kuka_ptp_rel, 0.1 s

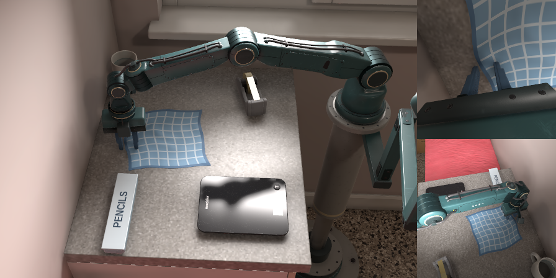R joints -12 68 42 0 70 94, 642 134 873, 0 0 -100, -99 -14 0, 30. Camera 371 1035 1909, 4 -67 -74, -100 -5 0

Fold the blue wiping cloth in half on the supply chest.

PTP_REL {A1 -0.01, A2 -0.22, A3 0.49, A4 0.01, A5 -0.29, A6 0.16}
GRIP(18.0)
